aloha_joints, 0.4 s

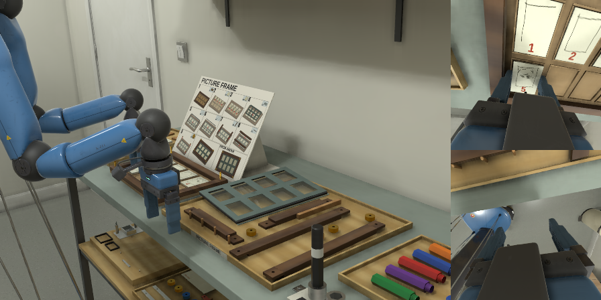R joints 26 9 104 0 -113 -48, 442 -394 941, 0 0 -100, 36 -93 0, 94. L joints -6 -2 106 0 -103 26, 419 178 876, 0 0 -100, 33 -94 0, 55. Torso joints 761. Base. Camera 365 -1520 1470, 19 93 -31, 97 -22 -5
[-0.111, -0.036, 1.841, -0.001, -1.804, 0.452, 0.59, 0.459, 0.165, 1.808, 0.003, -1.971, -0.832, 1.00, 0.761, 0.000, 0.000, 0.000]

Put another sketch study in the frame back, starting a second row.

[-0.106, -0.037, 1.841, -0.002, -1.803, 0.447, 0.52, 0.459, 0.166, 1.808, 0.003, -1.971, -0.831, 1.00, 0.761, 0.000, 0.000, 0.000]
